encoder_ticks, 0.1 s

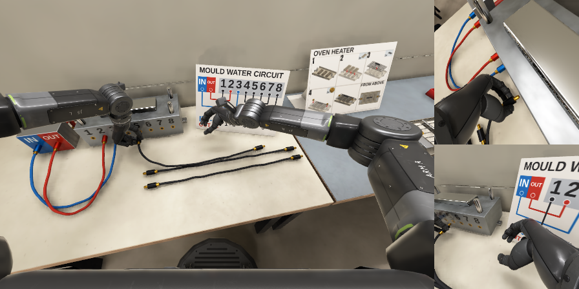R joints 74 27 -93 86 -120 28 -106, 539 47 92, -12 63 -77, 98 19 0, 34, tips 14 23 125, 24 71 125, 6 72 125, -10 40 66, -21 39 60. L joints 94 47 -117 87 -98 74 -33, 509 321 53, 18 -37 -91, 19 -89 40, 13, tips 15 -33 124, 24 -61 125, 6 -61 125, -10 -43 56, -22 -42 51. Torso joints 364. Base. Head 0 52. Camera 70 2 588, 61 0 -79, 0 -100 0
2884,2359,991,3027,680,2362,840,34,14,23,125,24,71,125,6,72,125,-10,40,66,-21,39,60,3120,2588,722,3039,929,2893,1675,13,15,-33,124,24,-61,125,6,-61,125,-10,-43,56,-22,-42,51,364,0,0,2048,2048,2641

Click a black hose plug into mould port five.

2884,2359,991,3027,680,2362,840,34,15,23,125,24,72,126,6,71,126,-10,40,66,-21,39,60,3120,2588,722,3039,929,2892,1670,0,18,-59,113,21,-46,120,6,-50,120,-10,-43,56,-21,-41,51,364,0,0,2048,2048,2640
